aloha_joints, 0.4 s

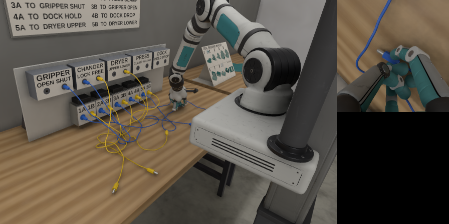R joints 30 62 87 111 -22 145, 587 -407 15, 13 -49 -86, 38 83 -41, 29, tips 0 28 99, 10 -7 145, 16 22 108, -10 7 146, 15 4 119. Torso joints 784. Base. Camera -81 675 593, 51 -74 -45, -80 -60 9
[0.524, 1.085, 1.523, 1.932, -0.391, 2.523, 0.18, 0.000, 0.028, 0.099, 0.010, -0.007, 0.145, 0.016, 0.022, 0.108, -0.010, 0.007, 0.146, 0.015, 0.004, 0.119, 0.784, 0.000, 0.000, 0.000]

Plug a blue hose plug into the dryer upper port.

[0.525, 1.077, 1.526, 1.940, -0.392, 2.512, 0.16, 0.000, 0.028, 0.100, -0.007, 0.003, 0.133, 0.016, 0.022, 0.108, 0.004, -0.006, 0.133, 0.016, 0.006, 0.117, 0.784, 0.000, 0.000, 0.000]
